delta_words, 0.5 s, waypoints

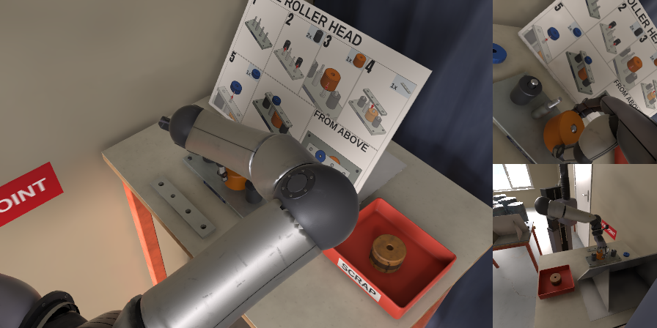R -17 688 602, 0 100 0, 76 0 65, 49, tips 12 9 104, 20 70 105, 5 70 105, -9 36 47. Base. Camera 747, 0 75 67, 100 0 0

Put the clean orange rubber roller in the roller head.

R down 10 near 1 close 15t502522497i499488499m500488498r500500500 B500500500
